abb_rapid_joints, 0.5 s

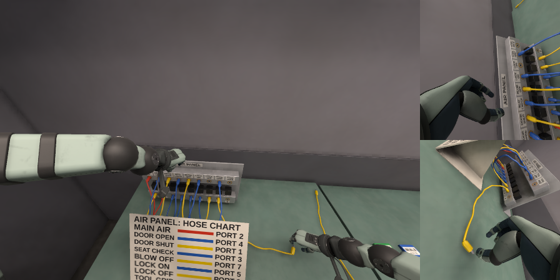R joints 113 78 26 109 13 -8 -126, 401 -331 891, 13 -5 -99, 51 86 2, 17, tips 13 19 104, 12 60 105, 5 36 62, -8 34 55. L joints 155 36 41 128 43 10 -55, 497 178 1202, 35 32 -88, -77 63 -7, 17, tips 12 -19 105, 13 -60 105, 5 -36 62, -8 -34 55. Torso joints 837. Base. Camera 141 8 1587, 81 9 -58, 11 -99 0
T_ROB_R: MoveAbsJ [112.7,77.8,25.9,108.9,12.9,-8.1,-126.3], vmax, fine, tool0;
T_ROB_R: g_MoveTo 16.8;
T_ROB_R: Set_thumb [12.6,18.7,104.0];
T_ROB_R: Set_index [12.4,60.0,105.2];
T_ROB_R: Set_middle [5.2,36.3,62.1];
T_ROB_R: Set_ring [-8.3,33.8,55.5];
T_ROB_L: MoveAbsJ [155.4,36.4,41.0,127.5,43.3,9.7,-54.7], vmax, fine, tool0;
T_ROB_L: g_MoveTo 17.0;
T_ROB_L: Set_thumb [12.5,-18.7,104.7];
T_ROB_L: Set_index [12.5,-60.1,105.4];
T_ROB_L: Set_middle [5.1,-36.4,62.1];
T_ROB_L: Set_ring [-8.3,-33.7,55.1];
Set_torso [837.0];
Set_base [0.0,0.0,0.0];

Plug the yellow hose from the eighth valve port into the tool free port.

T_ROB_R: MoveAbsJ [102.4,72.2,26.0,104.2,2.2,-7.9,-125.0], vmax, fine, tool0;
T_ROB_R: Set_thumb [12.4,18.0,104.0];
T_ROB_R: Set_index [12.3,59.5,105.2];
T_ROB_R: Set_middle [5.1,36.4,62.4];
T_ROB_R: Set_ring [-8.2,33.9,55.0];
T_ROB_L: MoveAbsJ [155.4,36.4,41.0,127.6,43.3,9.7,-54.6], vmax, fine, tool0;
T_ROB_L: g_MoveTo 17.5;
T_ROB_L: Set_thumb [12.2,-18.5,104.8];
T_ROB_L: Set_middle [5.0,-36.2,62.8];
T_ROB_L: Set_ring [-8.5,-33.8,54.3];
Set_base [0.1,-0.2,0.0];
